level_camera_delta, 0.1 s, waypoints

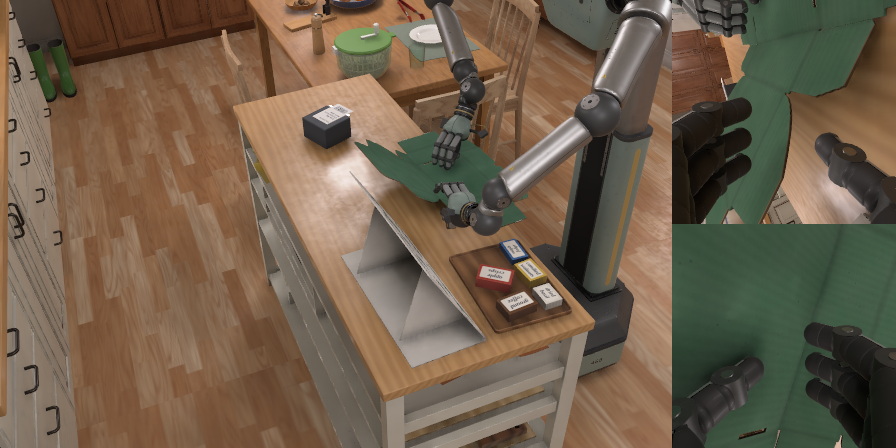R 245 1225 1780, -40 71 -58, -41 -71 -57, 29, tips 0 -24 144, 23 23 147, 0 23 147, -23 23 147. L 213 1178 1528, -31 40 86, -7 90 -44, 45, tips 0 31 145, 23 -31 147, 0 -31 147, -23 -31 147. Base. Camera 1259, -4 63 78, 100 7 0

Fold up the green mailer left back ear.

R499509504501498501519t500481503i500500500m500500500r500500500 L502506489501499498501t500501500i500500500m500500500r500500500 B500500500
